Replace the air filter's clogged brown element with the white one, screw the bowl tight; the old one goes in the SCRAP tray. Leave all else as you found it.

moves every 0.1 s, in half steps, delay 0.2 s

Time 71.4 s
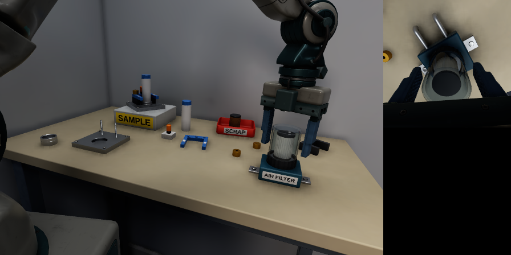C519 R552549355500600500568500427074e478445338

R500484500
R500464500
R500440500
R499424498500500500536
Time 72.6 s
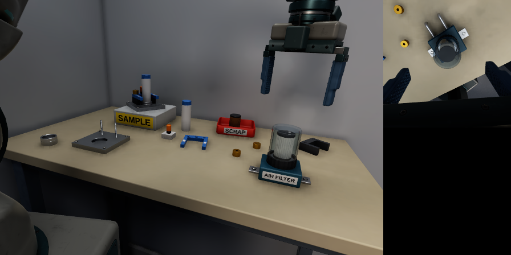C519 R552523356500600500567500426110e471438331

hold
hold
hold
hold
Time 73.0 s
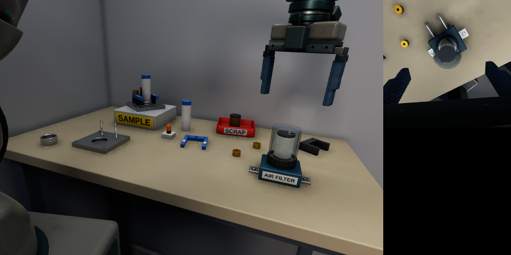C519 R552523356500600500567500426110e471438331

hold
hold
hold
hold
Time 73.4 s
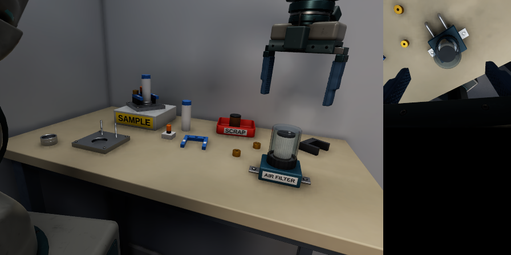C519 R552523356500600500567500426110e471438331

done
